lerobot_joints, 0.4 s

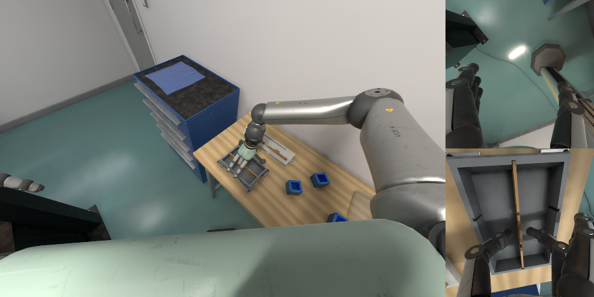R joints 83 31 -111 95 -63 -1 23, 485 -138 45, -9 10 -99, -64 76 13, 22, tips 0 -21 144, 23 90 139, 0 19 146, -23 92 138. L joints 34 132 -20 132 -80 38 -154, 266 474 407, 0 0 -100, 0 -100 0, 126, tips 0 76 145, 23 -74 147, 0 -74 147, -23 -74 147. Torso joints 865. Base. Camera 125 -4 720, 56 -4 -83, -7 -100 0
{"right_j1.pos": 83.4, "right_j2.pos": 31.2, "right_j3.pos": -111.4, "right_j4.pos": 94.5, "right_j5.pos": -62.7, "right_j6.pos": -0.6, "right_j7.pos": 22.7, "right_grip.pos": 17, "right_thumb_x.pos": 0.0, "right_thumb_y.pos": -20.6, "right_thumb_z.pos": 144.2, "right_index_x.pos": 23.0, "right_index_y.pos": 90.5, "right_index_z.pos": 138.7, "right_middle_x.pos": 0.0, "right_middle_y.pos": 18.6, "right_middle_z.pos": 145.6, "right_ring_x.pos": -23.0, "right_ring_y.pos": 91.6, "right_ring_z.pos": 137.9, "left_j1.pos": 34.1, "left_j2.pos": 131.6, "left_j3.pos": -19.8, "left_j4.pos": 132.5, "left_j5.pos": -79.8, "left_j6.pos": 38.3, "left_j7.pos": -153.6, "left_grip.pos": 100, "left_thumb_x.pos": 0.0, "left_thumb_y.pos": 75.8, "left_thumb_z.pos": 144.9, "left_index_x.pos": 23.0, "left_index_y.pos": -74.1, "left_index_z.pos": 146.5, "left_middle_x.pos": 0.0, "left_middle_y.pos": -74.1, "left_middle_z.pos": 146.5, "left_ring_x.pos": -23.0, "left_ring_y.pos": -74.1, "left_ring_z.pos": 146.5, "t1.pos": 865.1, "forward.pos": 0.0, "left.pos": 0.0, "turn_left.pos": 0.0}

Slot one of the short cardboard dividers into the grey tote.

{"right_j1.pos": 88.0, "right_j2.pos": 34.1, "right_j3.pos": -111.2, "right_j4.pos": 98.2, "right_j5.pos": -65.1, "right_j6.pos": 2.2, "right_j7.pos": 23.6, "right_grip.pos": 21, "right_thumb_x.pos": 0.0, "right_thumb_y.pos": -23.7, "right_thumb_z.pos": 144.3, "right_index_x.pos": 23.0, "right_index_y.pos": 100.8, "right_index_z.pos": 130.8, "right_middle_x.pos": 0.0, "right_middle_y.pos": 21.7, "right_middle_z.pos": 145.9, "right_ring_x.pos": -23.0, "right_ring_y.pos": 101.2, "right_ring_z.pos": 130.1, "left_j1.pos": 34.1, "left_j2.pos": 131.6, "left_j3.pos": -19.7, "left_j4.pos": 132.5, "left_j5.pos": -79.9, "left_j6.pos": 38.4, "left_j7.pos": -153.6, "left_grip.pos": 100, "left_thumb_x.pos": 0.0, "left_thumb_y.pos": 75.8, "left_thumb_z.pos": 144.9, "left_index_x.pos": 23.0, "left_index_y.pos": -74.1, "left_index_z.pos": 146.5, "left_middle_x.pos": 0.0, "left_middle_y.pos": -74.1, "left_middle_z.pos": 146.5, "left_ring_x.pos": -23.0, "left_ring_y.pos": -74.1, "left_ring_z.pos": 146.5, "t1.pos": 864.7, "forward.pos": -0.1, "left.pos": 0.0, "turn_left.pos": 0.0}
